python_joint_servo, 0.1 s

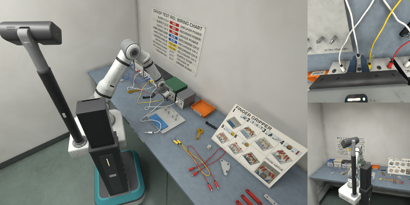R joints 73 34 117 10 9 -14, 226 -515 65, 13 -31 -94, 93 37 0, 12. Torso joints 519. Base. Camera -780 -143 1015, 71 -19 -68, -25 -97 1
arm.servo_j([1.270, 0.589, 2.048, 0.167, 0.162, -0.240])
arm.gripper.move(0.012)
torso.move(0.519)
base.move(0.000, 0.000, 0.000)

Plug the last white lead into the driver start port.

arm.servo_j([1.269, 0.593, 2.048, 0.170, 0.157, -0.243])
arm.gripper.move(0.000)
